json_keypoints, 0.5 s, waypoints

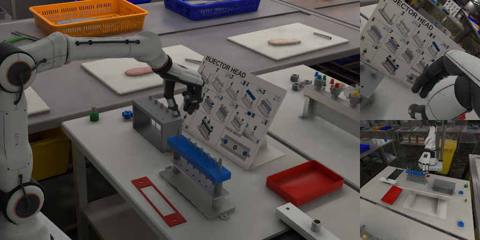R 648 -17 1061, 8 -2 -100, 98 -18 8, 23, tips 21 44 177, 34 89 178, 9 89 178, -14 57 94, -30 56 85. Base. Camera -425 -1089 1811, 62 63 -46, 72 -69 4
{"arm": {"points": [639.4, -14.4, 1180.8, 627.3, -12.9, 1059.5, 669.7, -20.7, 1062.9], "thumb": [21.2, 44.2, 176.7], "index": [33.7, 88.7, 178.5], "middle": [9.3, 88.9, 177.9], "ring": [-13.9, 56.9, 94.2], "little": [-30.1, 55.8, 84.6]}, "base": [0.0, 0.0, 0.000]}

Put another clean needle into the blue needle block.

{"arm": {"points": [705.1, 99.2, 1147.8, 692.3, 101.1, 1026.6, 734.6, 93.6, 1029.7], "thumb": [21.3, 44.1, 176.7], "index": [33.7, 88.8, 178.5], "middle": [9.3, 89.0, 177.8], "ring": [-13.9, 56.9, 94.3], "little": [-29.5, 55.4, 83.9]}, "base": [0.0, -0.1, 0.000]}
